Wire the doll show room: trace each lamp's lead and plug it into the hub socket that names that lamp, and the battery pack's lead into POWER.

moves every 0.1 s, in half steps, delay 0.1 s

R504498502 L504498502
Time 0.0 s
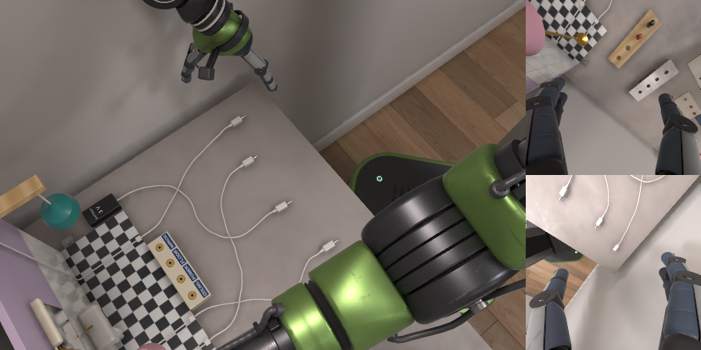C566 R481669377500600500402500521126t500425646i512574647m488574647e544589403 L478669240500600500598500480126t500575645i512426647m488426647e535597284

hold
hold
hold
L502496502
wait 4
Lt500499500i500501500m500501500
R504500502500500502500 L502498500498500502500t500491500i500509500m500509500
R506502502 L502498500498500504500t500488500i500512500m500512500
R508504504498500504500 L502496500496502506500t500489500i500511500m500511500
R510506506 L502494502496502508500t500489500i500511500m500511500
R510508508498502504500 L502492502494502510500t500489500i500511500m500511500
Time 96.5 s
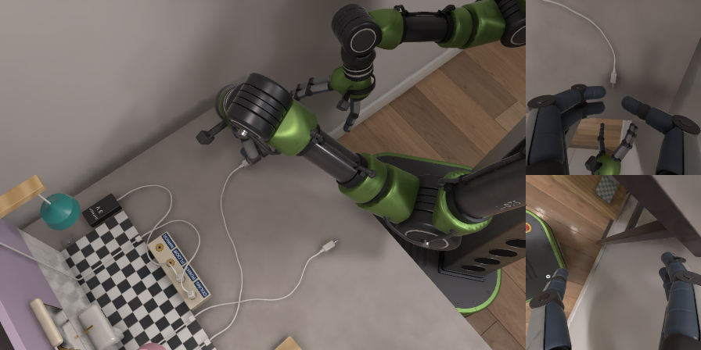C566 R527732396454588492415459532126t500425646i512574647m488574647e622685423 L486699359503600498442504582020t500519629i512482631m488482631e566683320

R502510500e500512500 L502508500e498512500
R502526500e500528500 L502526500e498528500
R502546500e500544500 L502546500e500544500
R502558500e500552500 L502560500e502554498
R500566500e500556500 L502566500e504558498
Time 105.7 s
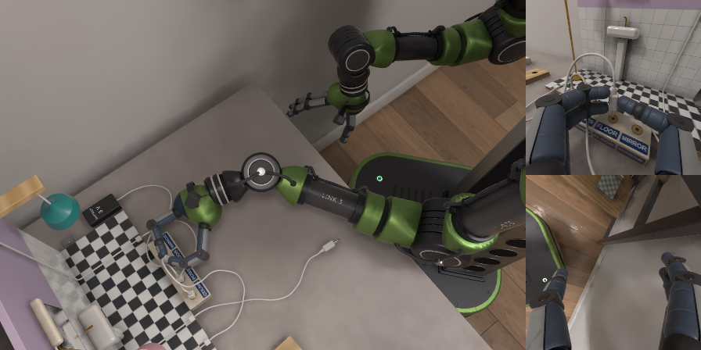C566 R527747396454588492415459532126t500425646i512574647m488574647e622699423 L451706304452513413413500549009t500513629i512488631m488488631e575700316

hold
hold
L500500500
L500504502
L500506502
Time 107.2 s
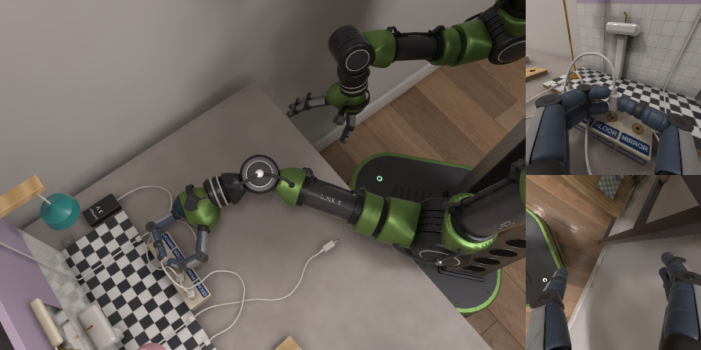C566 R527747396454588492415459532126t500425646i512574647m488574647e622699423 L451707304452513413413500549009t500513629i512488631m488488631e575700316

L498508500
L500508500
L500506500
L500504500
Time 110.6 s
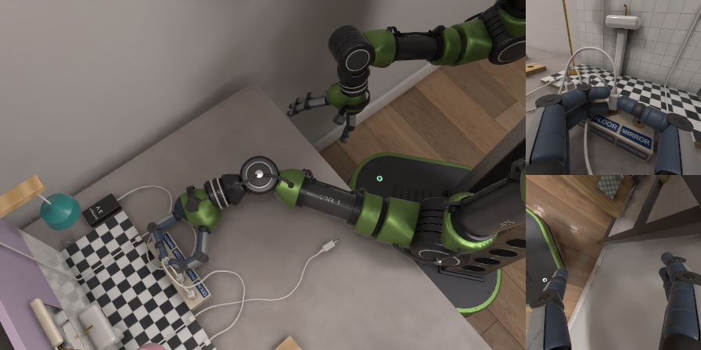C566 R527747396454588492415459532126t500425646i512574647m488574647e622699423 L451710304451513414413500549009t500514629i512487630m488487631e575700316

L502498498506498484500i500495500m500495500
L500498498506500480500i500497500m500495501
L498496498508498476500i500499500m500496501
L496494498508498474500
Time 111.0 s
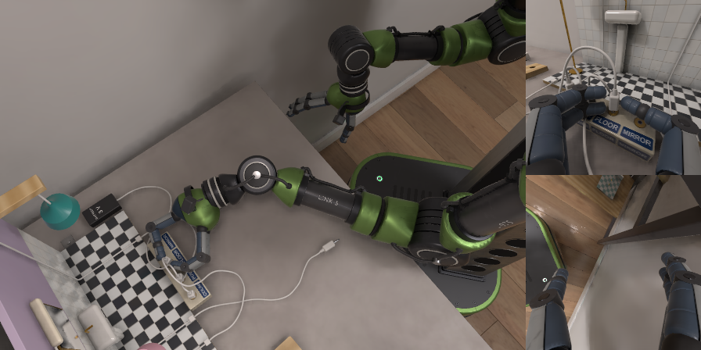C566 R527747396454588492415459532126t500425646i512574647m488574647e622699423 L451710304454519413413506548019t500518629i512483630m488483630e574700316

L496492498510498470500m500500501
L496492498510498468500m500501500
L496492498510500466500
L498494500510500466500
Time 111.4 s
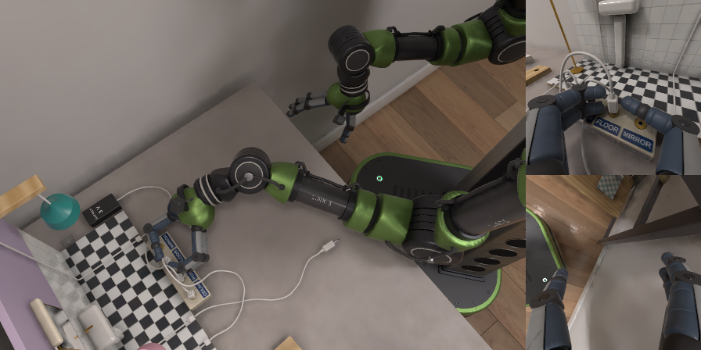C566 R527747396454588492415459532126t500425646i512574647m488574647e622699423 L450710303459530414414517548019t500518629i512483630m488482631e570699317

L498496500510500468500
L498494500510498468500
L498496500510498470500
L496496500510498474500
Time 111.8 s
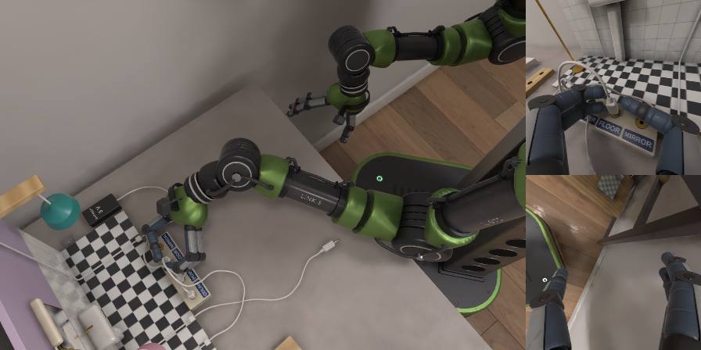C566 R527747396454588492415459532126t500425646i512574647m488574647e622699423 L450709303465541416418530548019t500518629i512482631m488482631e564698319

L498498500508498478500
L498496500506498482500
L500496500504500486500i500501500
hold
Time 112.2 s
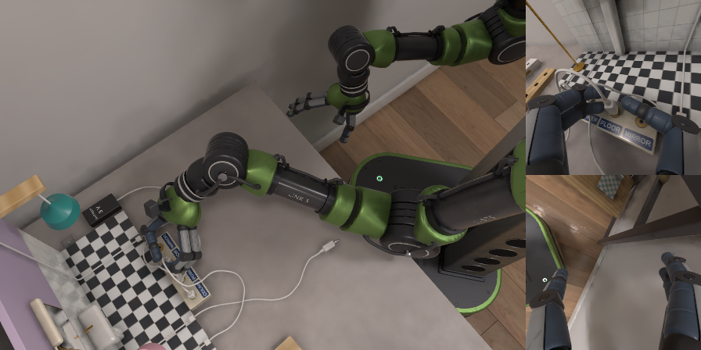C566 R527747396454588492415459532126t500425646i512574647m488574647e623699423 L449710303471548417421537549019t500518629i512482631m488482631e560697319

hold
hold
hold
L500500502
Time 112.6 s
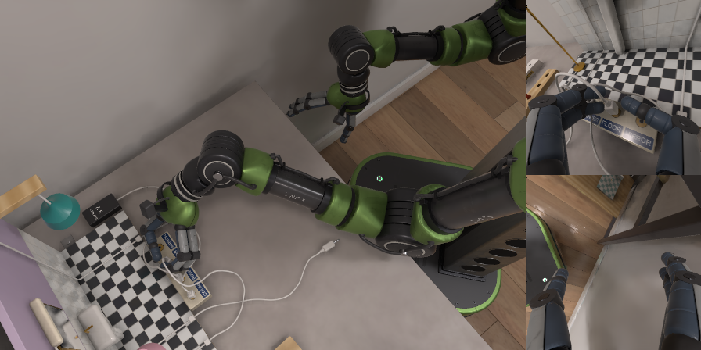C566 R527747396454588492415459532126t500425646i512574647m488574647e623699423 L449709303473550418423540550019t500518629i512483631m488482631e559696319

L498500504
hold
hold
hold
hold
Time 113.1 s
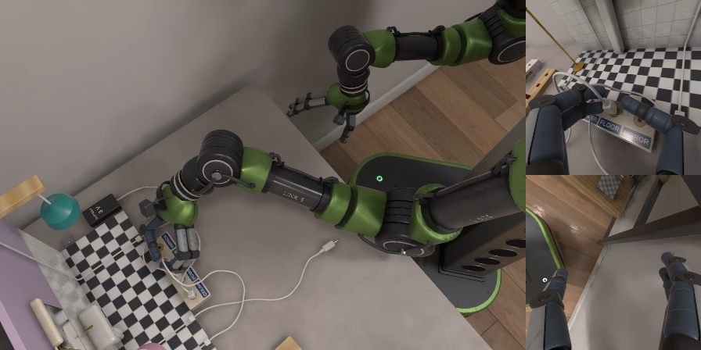C566 R527747396454588492415459532126t500425646i512574647m488574647e623699423 L449709304473550418423540550019t500518629i512483631m488482631e558696320

Lt500498500i500503500m500503500
Lt500496501i500505500m500505500
Li500505500m500505500
Lt500495500i500505500m500499500
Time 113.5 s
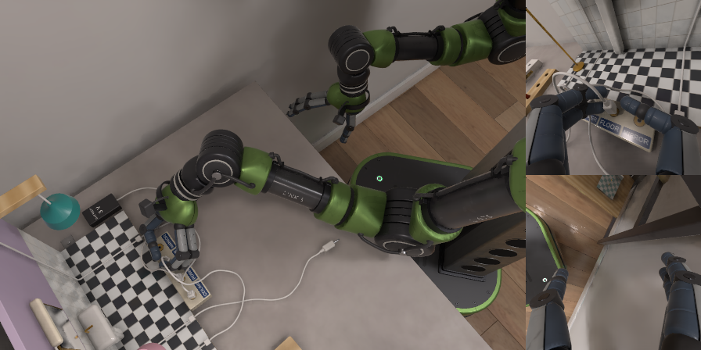C566 R527747396454588492415459532126t500425646i512574647m488574647e623699423 L449709304473550418423540550016t500517629i512485631m488484631e558696320

Lt500495500i500505500m500499500
Lt500495500i500505500
Lt500495500i500506500
Lt500495500i500505500
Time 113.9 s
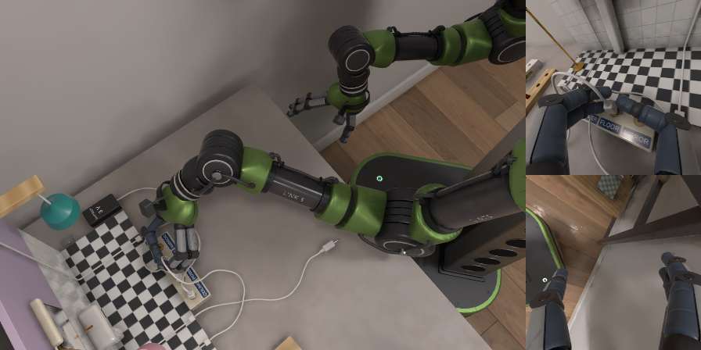C566 R527747396454588492415459532126t500425646i512574647m488574647e623699423 L449709304473550418423540550007t500511630i512490631m488483631e558696320

Lt500495500i500506500
Lt500500499i500506500
Lt500499499i500503499m500501499
Lt500495497i500503498m500505498
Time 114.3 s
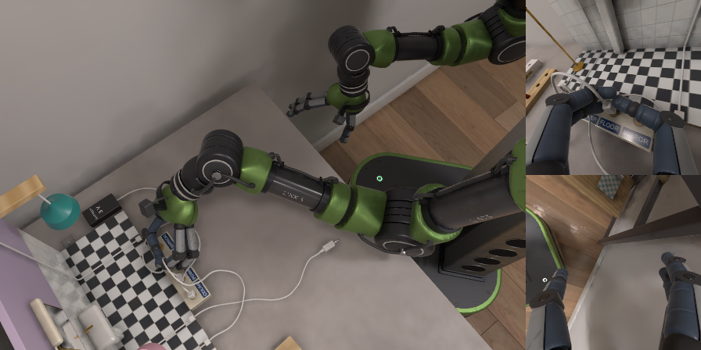C566 R527747396454588492415459532126t500425646i512574647m488574647e623699423 L449709304473550418423540550001t500508630i512497631m488483631e558696320

Lt500490494i500505495m500508496
Lt500487491i500508494m500511495
hold
L502498502
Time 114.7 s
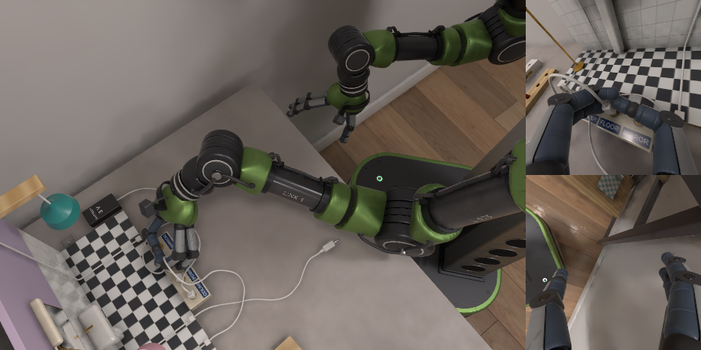C566 R527747396454588492415459532126t500425646i512574647m488574647e623699423 L449710304473550418423540550000t500505628i512499629m488484631e558696320

Lt500490493i500506496
hold
L502500500
L502502500
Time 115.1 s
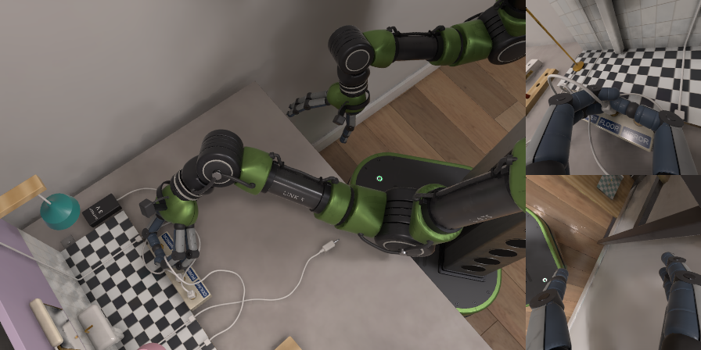C566 R527747396454588492415459532126t500425646i512574647m488574647e623699423 L449710304473550418423540550000t500504628i512499629m488484631e559696320

L502504500
L502506500
L502510500
L502512500
L502514498
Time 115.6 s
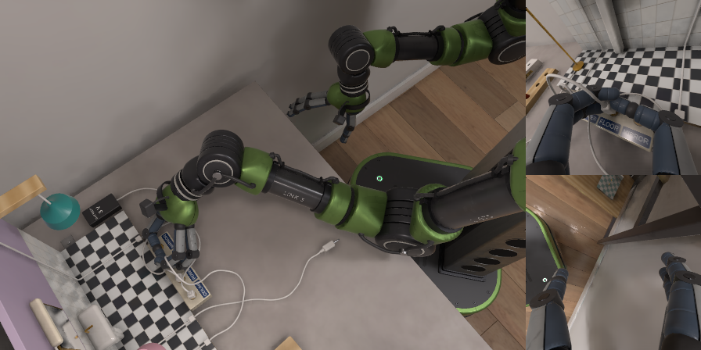C566 R528747396454588492415459532126t500425646i512574647m488574647e623699423 L449710304472549418423539550000t500504628i512499629m488483631e559696320

L502516498
L502516498
hold
hold
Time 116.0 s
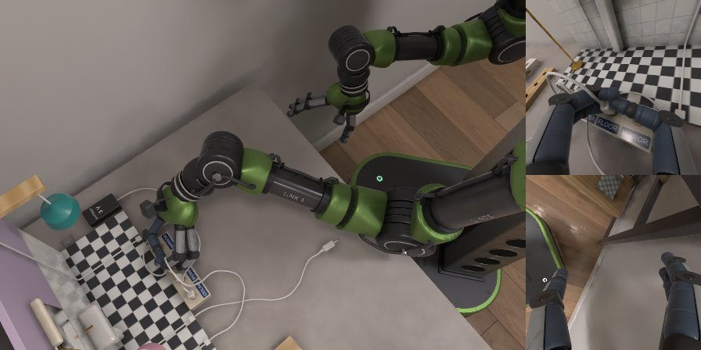C566 R528747396454588492415459532126t500425646i512574647m488574647e622699423 L449711304472550418423539550000t500503627i512499629m488483631e559696320

hold
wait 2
L504508500
L504512502
L504514502
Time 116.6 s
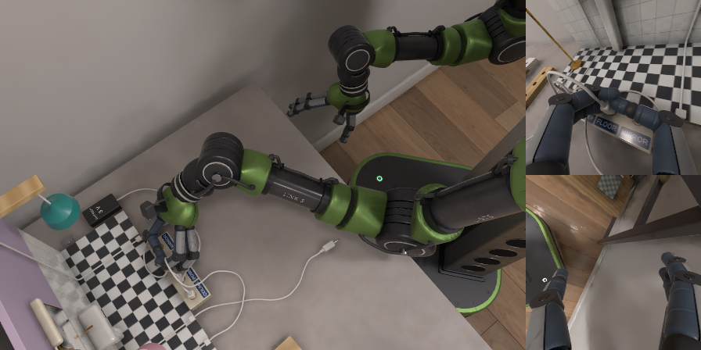C566 R528747396454588492415459532126t500425646i512574647m488574647e622699423 L449712304472550418423539550000t500503627i512499629m488483631e559696320

L504516502
hold
hold
hold
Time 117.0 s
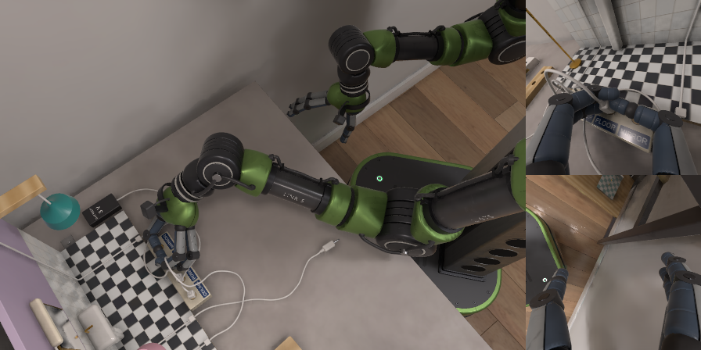C566 R528747396454588492415459532126t500425646i512574647m488574647e622699423 L448712304472550418423539550000t500503627i512499629m488483631e559696320

L506512500500498500500
hold
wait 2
L504504500t500493496i500505497m500511495
L504498500t500494497i500504498m500510496
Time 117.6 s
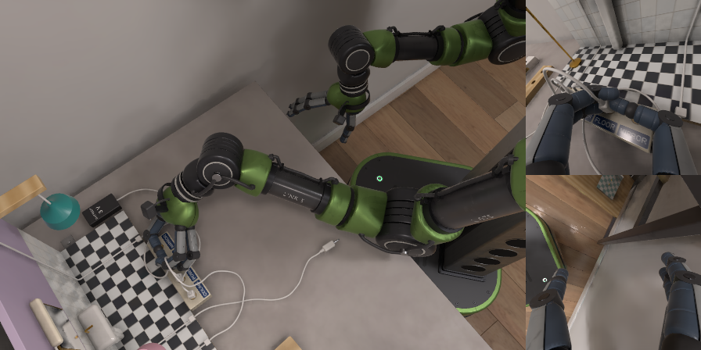C566 R528747396454588492415459532126t500425646i512574647m488574647e622699423 L449713304473550418422539549000t500503627i512499629m488483631e559696320

L504494500t500495497m500509496
L504490500t500496497i500503498
Lt500496498m500508497
Li500502499
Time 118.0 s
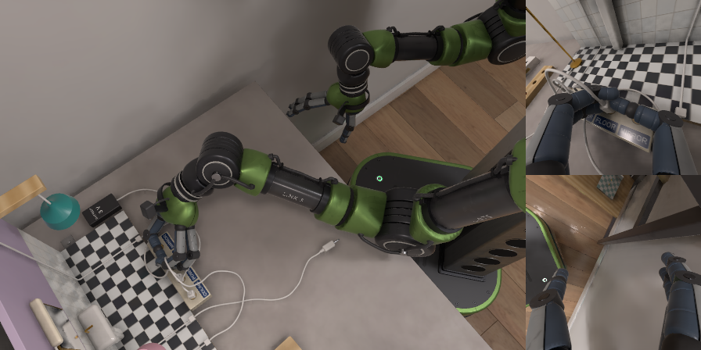C566 R527747396454588492415459532126t500425646i512574647m488574647e622699423 L449712304473550418422540549000t500504628i512498629m488483631e559696320

Lm500507497
hold
L502494500
hold
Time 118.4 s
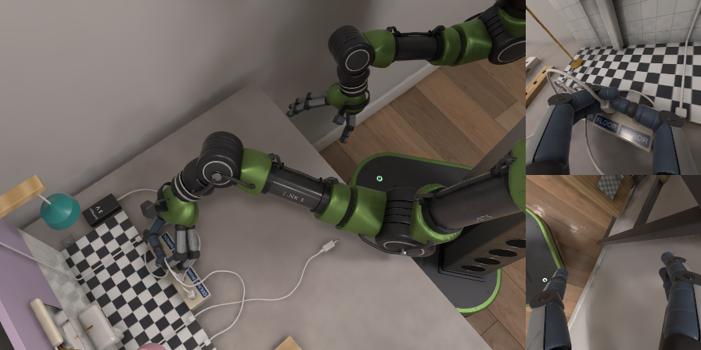C566 R527747396454588492415459532126t500425646i512574647m488574647e623699423 L449712304473550417422539549000t500505628i512498630m488483632e559696320

hold
hold
L502492500m500506497
hold
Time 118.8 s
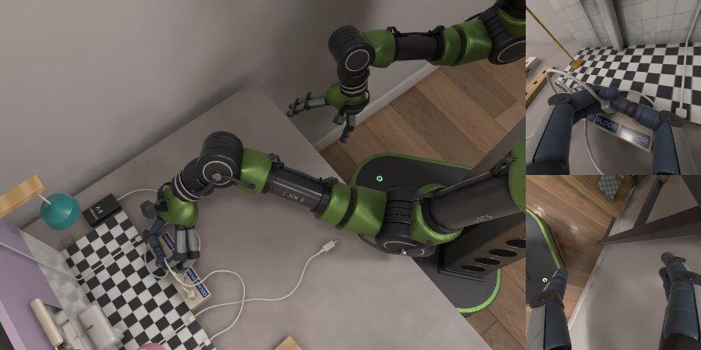C566 R527747396454588492415459532126t500425646i512574647m488574647e623699423 L449712304473550417422539549000t500505628i512498630m488483632e559696320

hold
hold
hold
L506496498t500497498i500501499
L510498496t500504500i500494500m500503498
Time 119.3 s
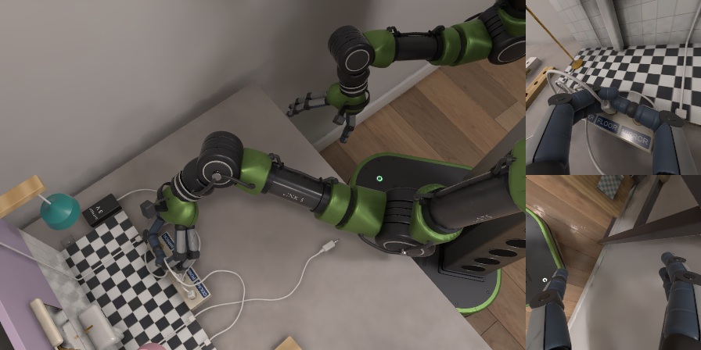C566 R527747396454588492415459532126t500425646i512574647m488574647e623699423 L449711304473549417422539549000t500505629i512498630m488483632e559696320

Lt500511501i500487501m500500499
Lt500513501i500485501m500498499
L510498506t500512501i500485501
L514496514t500506500i500492500
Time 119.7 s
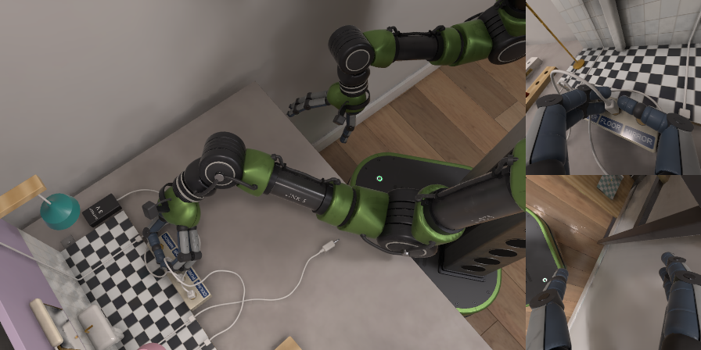C566 R528747396454588492415459532126t500425646i512574647m488574647e623699423 L450711303473549417422539549014t500516630i512487631m488483631e560697319

L518494522t500502500i500497500
L522490528
L524488530
L528488532
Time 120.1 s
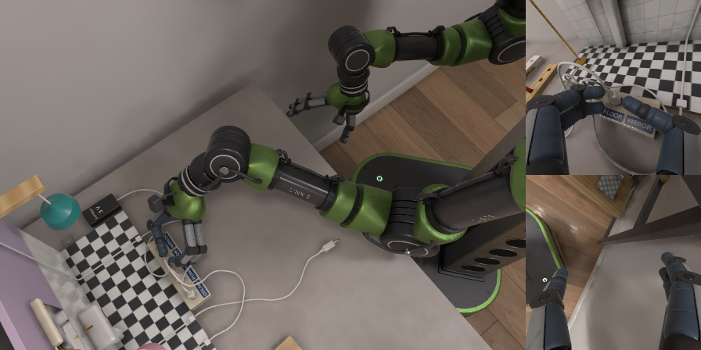C566 R527747396454588492415459532126t500425646i512574647m488574647e623699423 L453710307473550417422539549021t500520630i512481631m488482631e561697320

L530486532504502498500
L530488530508502496500
L524490520
hold
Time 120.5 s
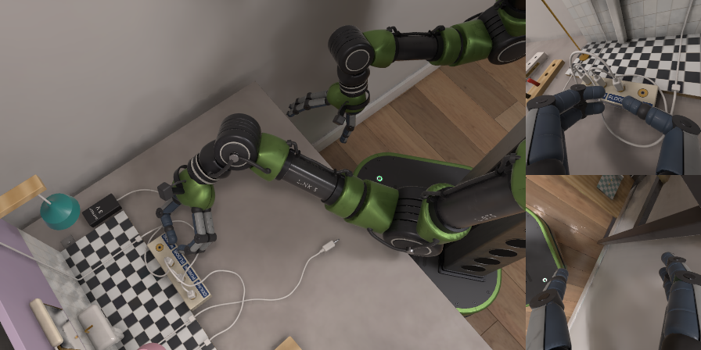C566 R527747396454588492415459532126t500425646i512574647m488574647e623699423 L457708312473552419423539551021t500520630i512482631m488482631e563697320

hold
L502498502
hold
hold
hold
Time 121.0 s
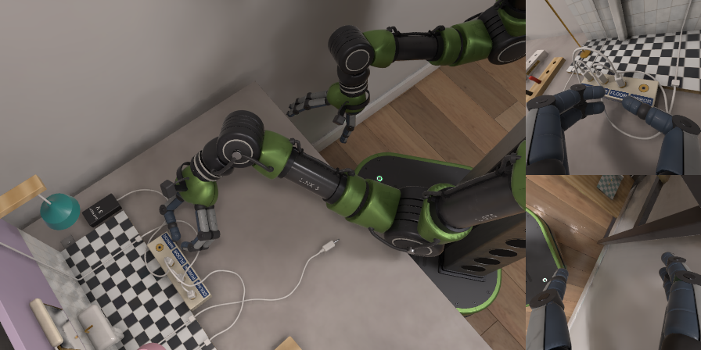C566 R527747396454588492415459532126t500425646i512574647m488574647e622699423 L458708312473553420423539551021t500520630i512482631m488482631e563698320

hold
L502500500
L502502500
hold
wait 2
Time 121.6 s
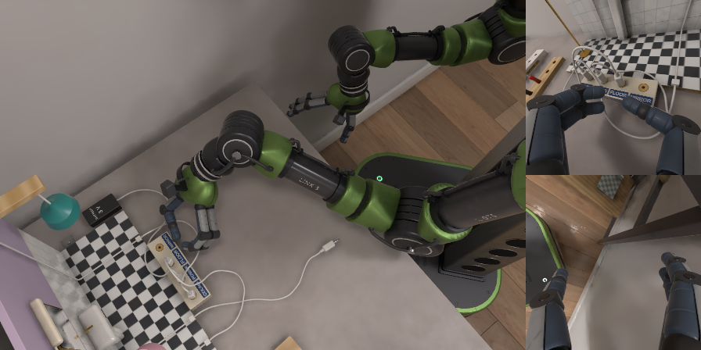C566 R527747396454588492415459532126t500425646i512574647m488574647e623699423 L458708313473553419423539551021t500520630i512482631m488482631e564698320

L514496506508502498500
L528494512514502494500
L540492518520504490500
L548492521522504488500
L552492519526504488500
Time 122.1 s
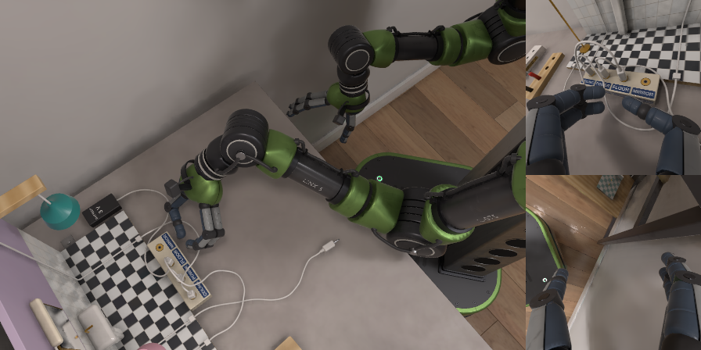C566 R527747396454588492415459532126t500425646i512574647m488574647e623699423 L461708314474558423425538554021t500520630i512482631m488482631e565698320

L556494517528504486500
L560494515530504486500
L564494513530504484500
L568496509532504484500
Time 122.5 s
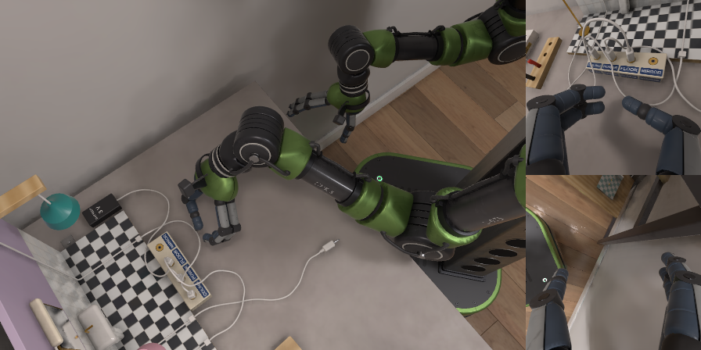C566 R527747396454588492415459532126t500425646i512574647m488574647e622699423 L470708318477572434430534562021t500520630i512482631m488482631e570699318

L570496503534506484500
L572500501534506484500
L574500497534506484500
L574502497534506482500
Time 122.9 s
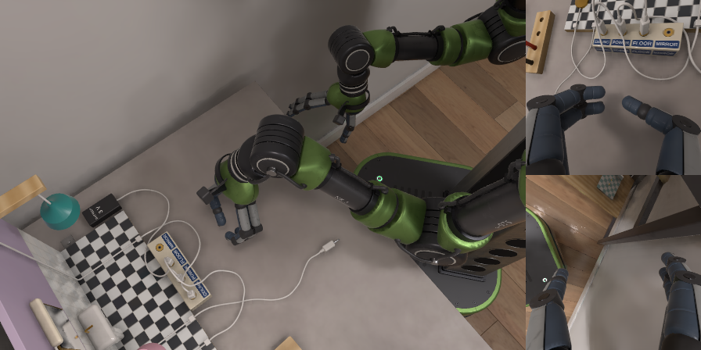C566 R527747396454588492415459532126t500425646i512574647m488574647e622699423 L480708319481583447434529569021t500520630i512482631m488482631e574700316

L574504495534506482500
L574506493534504482500
L574506493534504484500
L572506491532504484500
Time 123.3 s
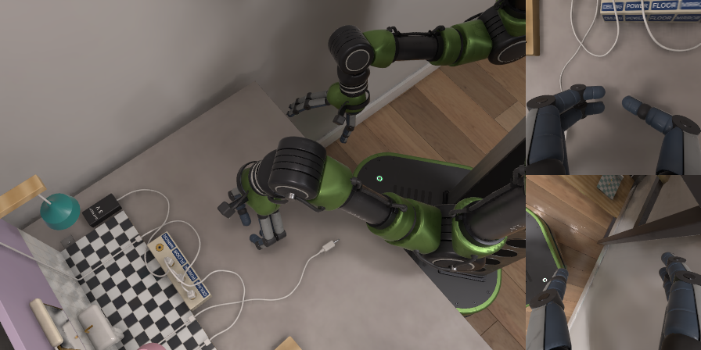C566 R527747396454588492415459532126t500425646i512574647m488574647e622699423 L491709319488592464439522576021t500520630i512482631m488482631e580700313

L570508489530506486500
L568508487528506486500
L566508487528504486500
L564508487524504488500
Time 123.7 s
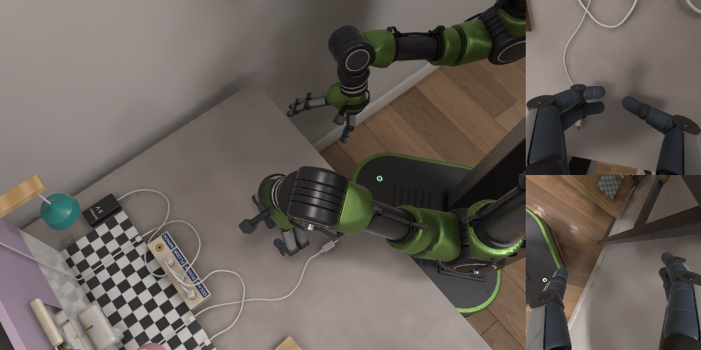C566 R527747396454588492415459532126t500425646i512574647m488574647e622699423 L502710318494598480442513581021t500520630i512482631m488482631e588701312

L562508487522504488500
L558508487520504490500
L552508489516502492500
L550508491
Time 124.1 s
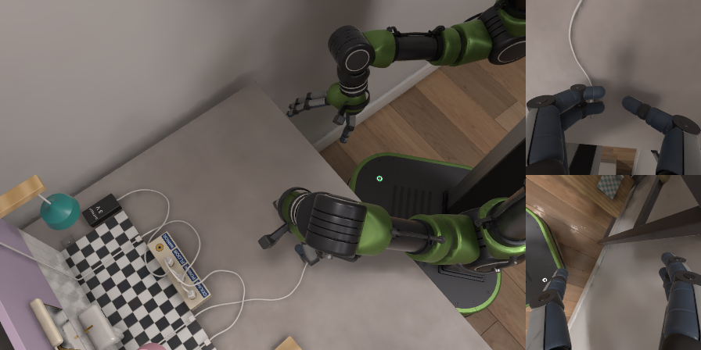C566 R527747396454588492415459532126t500425646i512574647m488574647e622699423 L513712316501600494445505583021t500520630i512482631m488482631e596700314

L546510493506500496500
L542508496
L536508496
L532506498
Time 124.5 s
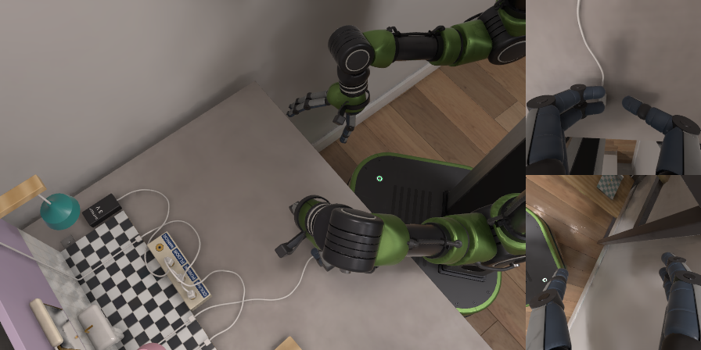C566 R527747396454588492415459532126t500425646i512574647m488574647e622699423 L520713315503600498445503584021t500520630i512482631m488482631e602699316

L530508498
L526506498
L522506496
L516504498
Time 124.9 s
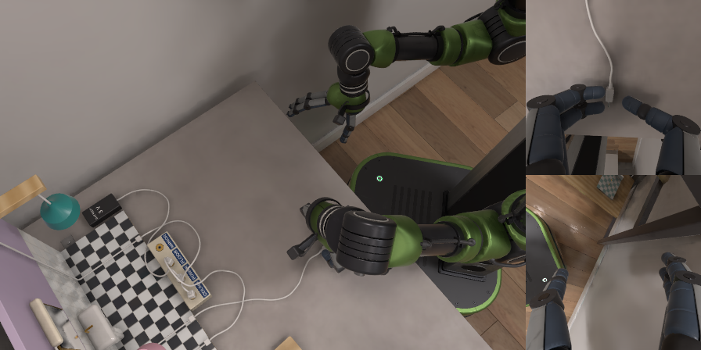C566 R527747396454588492415459532126t500425646i512574647m488574647e622699423 L524715315503600498445503584021t500520630i512482631m488482631e607698317

hold
hold
hold
hold
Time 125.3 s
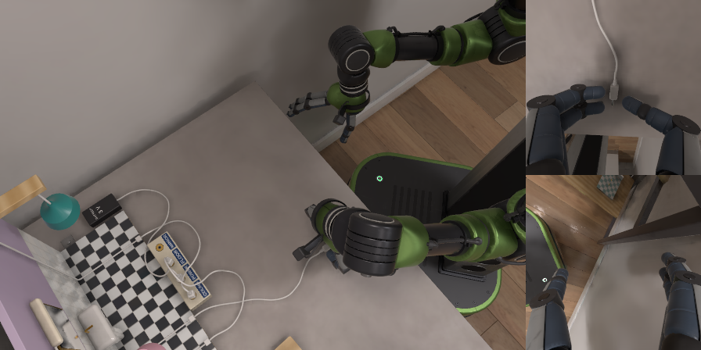C566 R528747396454588492415459532126t500425646i512574647m488574647e622699423 L526715314503600498445503584021t500520630i512482631m488482631e609698317

L500504500
L500510500
L500516500
L500520500
L500522500
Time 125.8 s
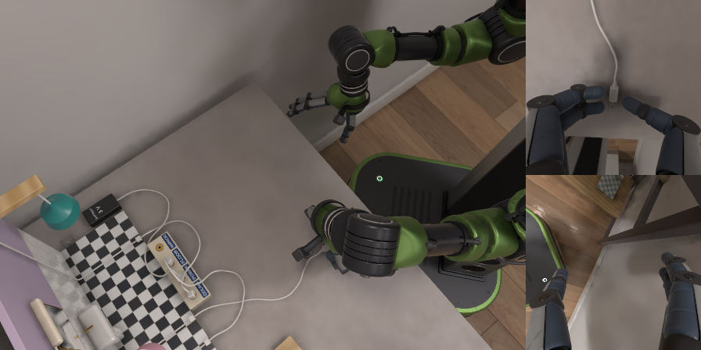C566 R528747396454588492415459532126t500425646i512574647m488574647e622699423 L526717314503600498445504584021t500520630i512482631m488482631e609697318

L500522502
L500520502
L500518502
L500512500
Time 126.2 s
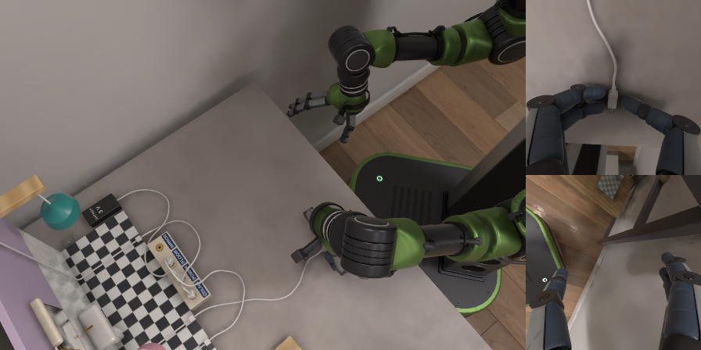C566 R528747396454588492415459532126t500425646i512574647m488574647e622699423 L525721315503600498445504584021t500520630i512482631m488482631e611697318

hold
hold
hold
Lt500496501i500505500m500505500
hold
